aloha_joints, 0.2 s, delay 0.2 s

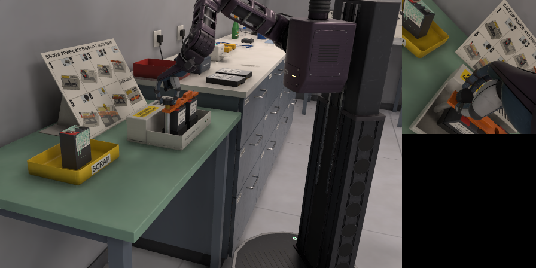R joints 118 0 -125 93 84 -73 120, 528 37 148, 0 -1 -100, 87 -50 0, 26, tips 14 20 104, 20 58 105, 4 59 105, -9 36 47, -18 35 43. Torso joints 629. Base. Camera 677 1200 484, -20 -91 -35, -98 20 4
[2.058, 0.002, -2.182, 1.615, 1.463, -1.275, 2.097, 0.33, 0.014, 0.020, 0.104, 0.020, 0.058, 0.105, 0.004, 0.059, 0.105, -0.009, 0.036, 0.047, -0.018, 0.035, 0.043, 0.629, 0.000, 0.000, 0.000]

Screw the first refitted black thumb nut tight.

[1.985, 0.331, -2.084, 1.797, 1.224, -0.819, 1.256, 0.44, 0.013, 0.015, 0.104, 0.020, 0.064, 0.105, 0.005, 0.063, 0.105, -0.009, 0.034, 0.053, -0.018, 0.032, 0.048, 0.627, 0.000, 0.000, 0.000]
